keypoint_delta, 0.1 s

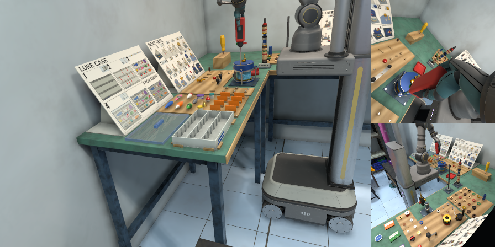R 244 136 1318, 1 100 0, 40 -1 92, 36, tips 9 13 104, 19 60 105, 5 63 106. Base. Camera 1223, -5 42 91, 99 11 0

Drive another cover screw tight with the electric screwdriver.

R500499500506500514494500486t507538487i498475491m500484495 B500500500
